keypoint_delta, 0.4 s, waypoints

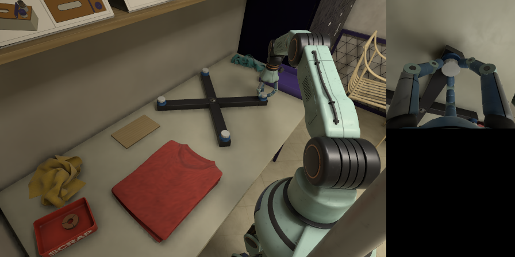R 407 694 995, 0 100 0, 7 0 -100, 34, tips 0 -25 146, 22 13 146, -22 12 146. Base. Camera 761, 2 70 71, 100 -4 0

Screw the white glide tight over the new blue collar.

R500499500496500495504500505t500499500i502500500m499500500 B500500500
